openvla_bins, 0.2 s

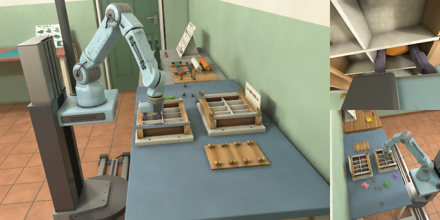R -30 49 1339, 7 92 39, -100 9 -3, 48. Base. Camera 603, -7 -92 -39

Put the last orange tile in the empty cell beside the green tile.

128 128 128 128 128 128 213 128 128 128
